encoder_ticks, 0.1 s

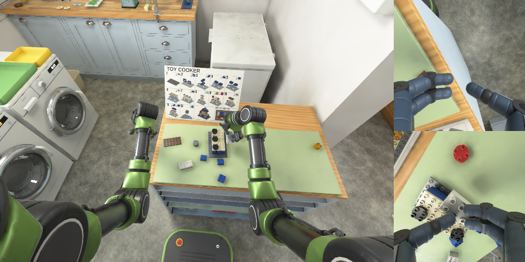R joints -7 15 95 25 -78 143, 596 -109 106, 0 1 -100, -69 -72 -1, 11, tips 0 -14 129, 12 14 131, -12 14 131. L joints 3 14 93 -33 -84 -126, 581 307 84, -1 0 -100, 49 87 -1, 18, tips 0 18 129, 12 -17 130, -12 -17 130. Torso joints 739. Base. Camera 106 7 853, 56 5 -83, 9 -100 0
1968,2219,3128,2335,1160,3673,11,0,-14,129,12,14,131,-12,14,131,2083,2207,3106,1675,1093,615,18,0,18,129,12,-17,130,-12,-17,130,739,0,0,2048

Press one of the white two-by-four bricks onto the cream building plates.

1926,2236,3089,2338,1184,3672,0,0,-11,127,12,11,129,-12,11,130,2083,2206,3106,1675,1093,615,18,0,18,129,12,-17,130,-12,-17,131,739,0,0,2048
